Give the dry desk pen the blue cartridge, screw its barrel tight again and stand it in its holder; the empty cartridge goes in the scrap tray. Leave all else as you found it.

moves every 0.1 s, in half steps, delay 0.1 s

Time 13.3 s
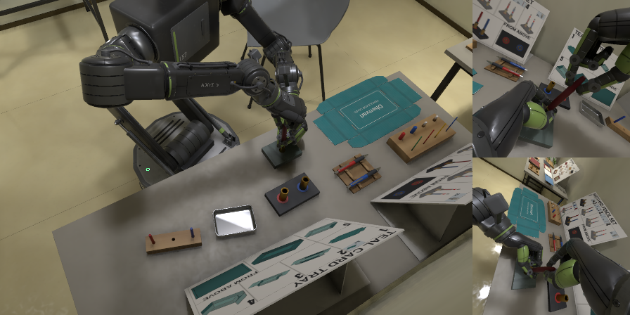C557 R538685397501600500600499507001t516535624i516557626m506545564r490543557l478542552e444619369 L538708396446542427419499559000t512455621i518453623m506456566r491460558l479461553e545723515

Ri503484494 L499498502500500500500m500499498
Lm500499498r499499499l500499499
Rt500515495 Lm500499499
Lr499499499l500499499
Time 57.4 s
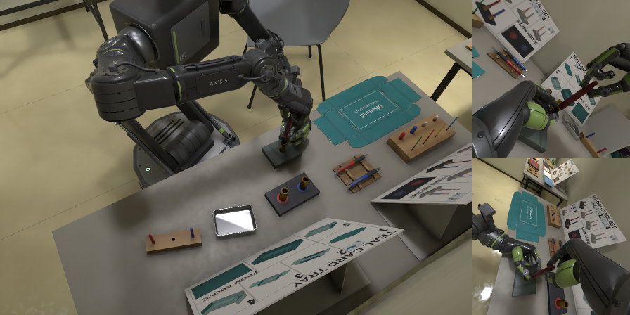C557 R542682401500600501600500506001t515535625i516557626m506544574r490540565l479539559e448626367 L542706401441500419419500559006t515464624i524443625m507443625r490457556l478459551e538728526

Ri501491497m500500497r500500497
Rm500500497r500500497l500500498
Rm500500497r500500497l500500498
hold
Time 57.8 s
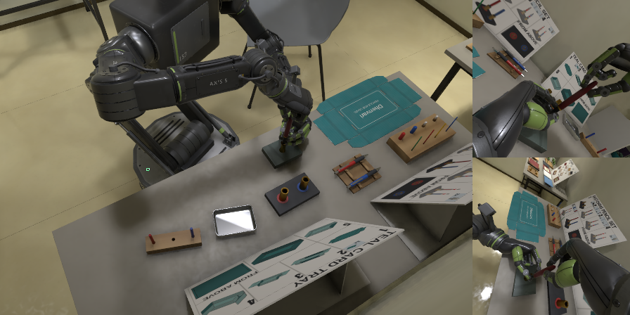C557 R542682401500600501600500506000t515535625i517557626m506544569r490540561l479540555e448626367 L542706401441500419419500559006t515464624i524443625m507443625r490457556l478459551e538728526

Rm500500497r500501497l500501498
hold
Rm500500497r500501497l500501498
hold
Rm500500497r499501498l500501498
hold
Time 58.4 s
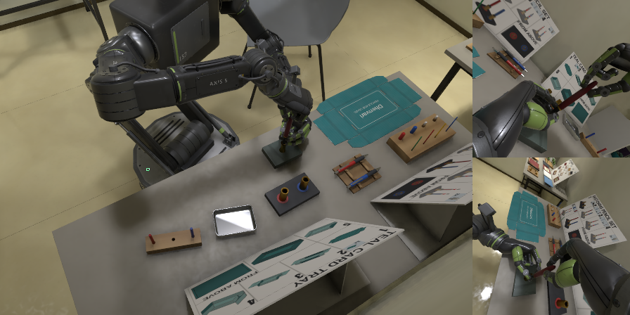C557 R542682401500600501600500506000t515535625i517557626m506544565r490541557l478541552e448626367 L542706401441500419419500559006t515464624i524443625m507443625r490457556l478459551e538728526

hold
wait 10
Rt501514495i502487495m500501500r500501500
Rt501515495i502485495
Rt501516495
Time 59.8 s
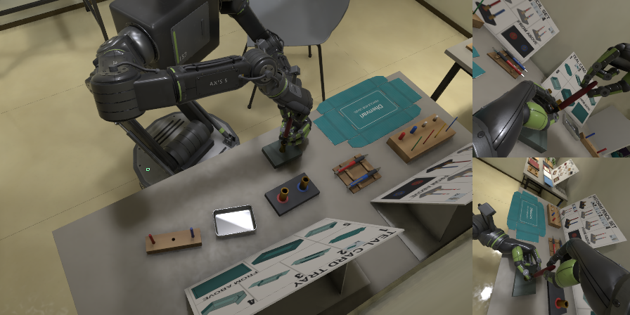C557 R542682401500600501600500506000t515536625i517557626m506544563r490542556l478542551e448626367 L542706401441500419419500559006t515464624i524443625m507443625r490457556l478459551e538728526

Ri502485494
hold
Rt502515495
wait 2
R501498502498492501500
R501498502498484501500
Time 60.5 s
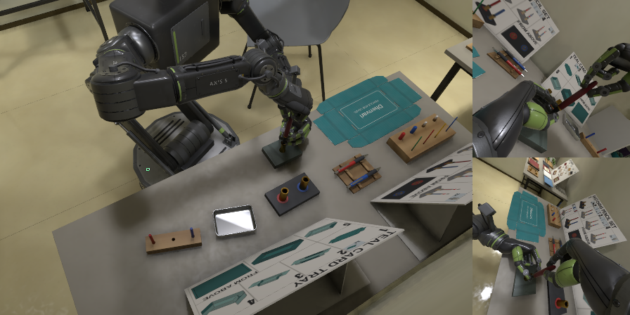C557 R542682401500600501600500506000t515536625i517557626m506545563r490543556l478542551e448626367 L542706401441500419419500559006t515464624i524443625m507443625r490457556l478459551e538728526

R498498501500482500500
R498498499500482500500
R498496501500482500500
R499496502500482500500
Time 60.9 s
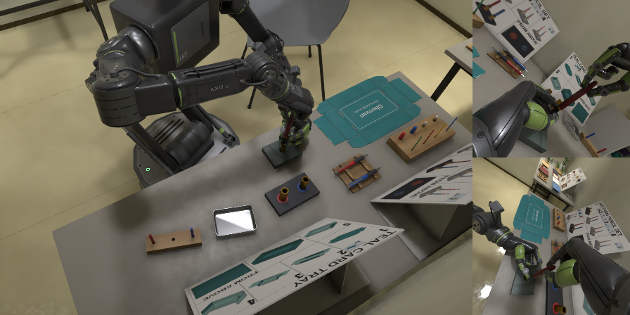C557 R542682400500600500598500519000t516536625i517557626m506545563r490543556l478542551e449628365 L542706401441500419419500559006t515464624i524443625m507444625r490457556l478459551e538728526

R500498500502482499500
R500498500502482499500
R498500501500482500500e502504499
R499498502499482498500
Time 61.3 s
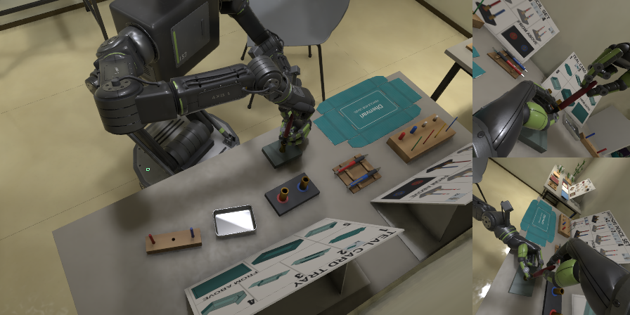C557 R542682400500600501595500532000t517536625i517557626m506545563r490543556l478542551e449632364 L542706401441500419419500559006t515464624i524443625m507444625r490457556l478459551e538728526

R499496504499488498500
Rt498516495
hold
hold
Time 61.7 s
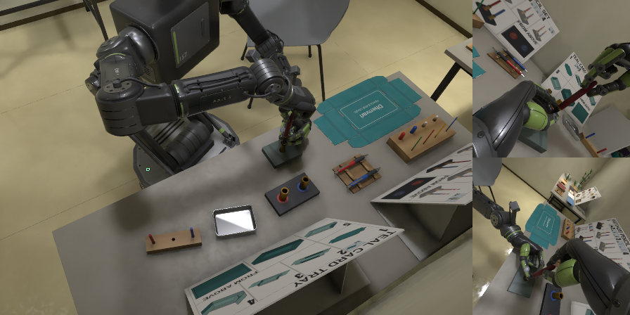C557 R542682400500600500591500540000t517536625i517557626m506545563r490543556l478542551e449632364 L542706401441500419419500559006t515464624i524443625m507444625r490457556l478459551e538729526

R498498501500490500500e503492503
R498498501500480500500
R498498501500478500500e509504502 Lt500485495i499505498m499506498
R498498501500480500500
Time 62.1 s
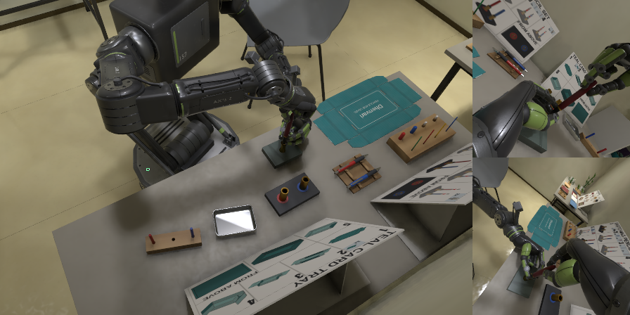C557 R542681400500600500588500547000t517536625i516557626m506545563r490543556l478542551e450632364 L542706401441500419419500559006t515465625i523443625m507444625r490457556l478459551e538728526

R499496502500488500500
R499496502500496500500e503496503
hold
hold
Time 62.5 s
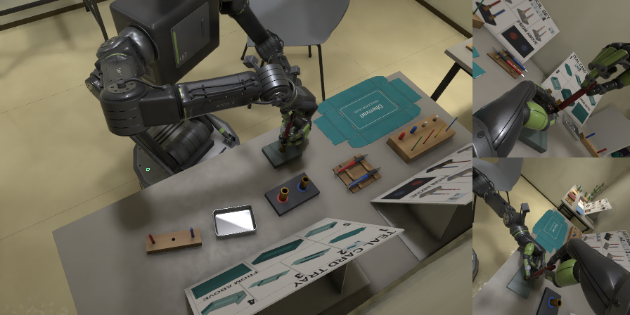C557 R542682400500600501583500555000t516536625i516557626m506545563r490543556l478542551e451632364 L542706401441500419419500559006t515465625i523443625m506444625r490457556l478459551e538729526

R499498502500490500500
R499498502500480500500t498515494
R499498502500476500500e515506500
R499498502500478500500
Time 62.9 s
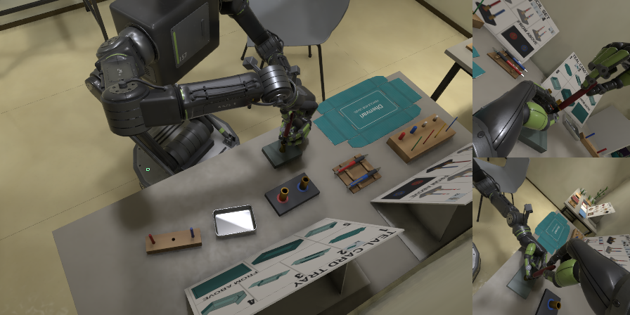C557 R542682401500600500579500561000t516536625i516557626m506545563r490543556l478542551e452633364 L542706401441500419419500559006t515465625i523443625m506444625r490457556l478459551e538729526

R499498502500488500500e507496504
R498498501500496500500
hold
hold
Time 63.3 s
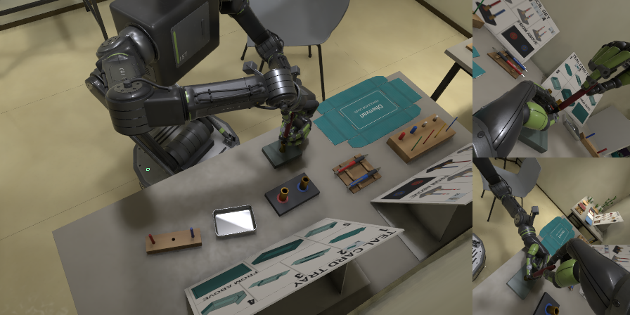C557 R542682401500600500572500569000t516536624i516557626m506545563r490543556l478542551e454633365 L542706401441500419419500559006t515465625i523444624m506444625r490457556l478459551e538728526

Rt498511496i502488496
Rt499504499i500496499
Rt500499500i500501500
Rt500497500i500503500
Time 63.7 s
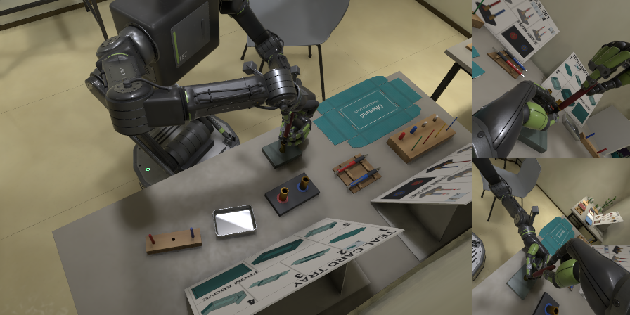C557 R542682401500600500573500569001t516536625i516558626m506545563r490543556l478542551e453633365 L542706401441500419419500559006t515465625i523444624m506444625r490457556l478459551e538728526

Rt500495500i500505500 Lt499484495
Rt499495499i499506499m500498503r500500503l501498502
Rt499496500i499504500m500499503r500499504l500499503
Rt499498500i499501500m500499508r500498507l501498506
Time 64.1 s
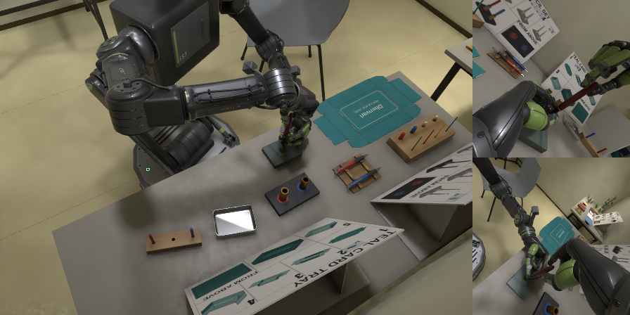C557 R542681401500600500572500569008t516530624i516564625m506544564r490543558l478541552e453633365 L542706401441500419419500559006t514464625i523443625m506444625r490457556l478459551e538728526

R499498502500502500500t499500500m500500505l500500504
R499498502500514500500r500500503l500500502
R498498501500528500500m500500502r500500502l500500502
R498498501500536500500m500500502r500500502
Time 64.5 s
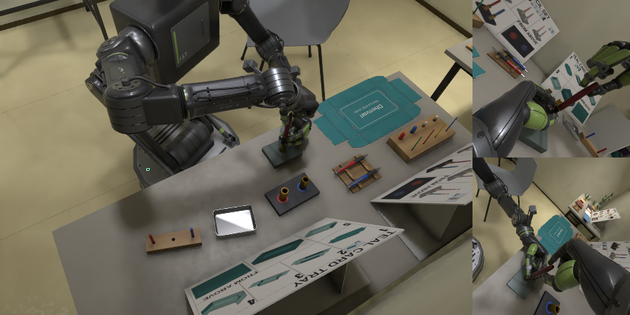C557 R542682401499600500577500563009t515530624i515564626m507543570r490541563l478540557e453632365 L542706401441500419419500559006t514464625i523443625m506443626r490457556l478459551e538728526

R500498500498536501500m500500502
R501498502498536501500m500500502l500500501
R501498502499536498500m500500502r500499501
R499496502499534498500m500500502e491478511
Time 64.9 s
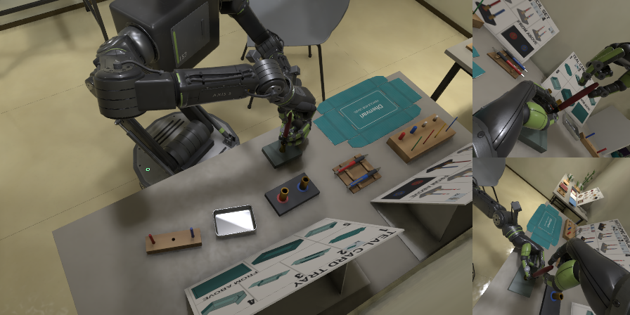C557 R542682400499600500592501539009t515530624i515564626m507543572r490541565l478540559e450625368 L542706401441500419419500559006t514464625i523443625m506443626r490457556l478459551e538728526

R499496502500536500500l501499501e495490503
R498498501500536500500e499496502
R498500501500536500500e500500500
R497500503500536500500e506506498
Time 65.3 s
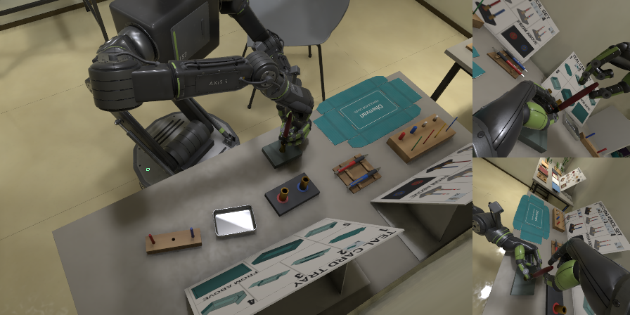C557 R542682400500600500599500513009t515530624i515564626m507543574r490540566l479539560e448621369 L542706401441500419419500559006t514464625i523443625m506443626r490457556l478459551e538728526

R499498502500536500500e509510495
R499498502500536500500e513518494
R498498501500534500500e516524491 Lt501485495
R498498501500520500500
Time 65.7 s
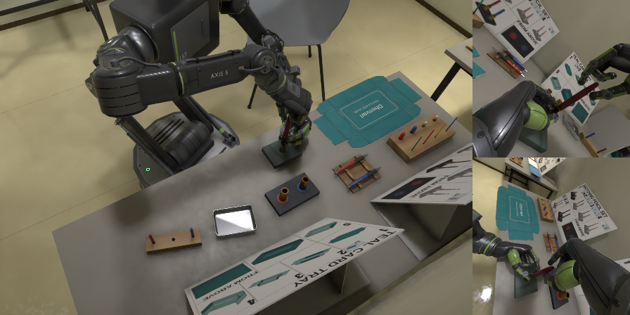C557 R542682401500600501599500486009t515530624i515564626m507543574r490540566l479539560e450624368 L542706401441500419419500559006t514464625i523443625m506443626r490457556l478459551e538728526

hold
R499498502
Lm500508497
hold
hold
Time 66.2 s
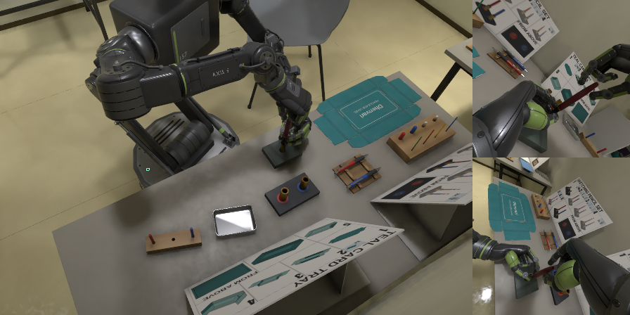C557 R542682401500600501598500481009t515530624i515564626m507543574r490540566l479539560e451626367 L542706401441500419419500559006t514464625i523443625m506443626r490457556l478459551e538728526

R499498502
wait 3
Rt500504500i501494500
hold
Rt500504500i501494500
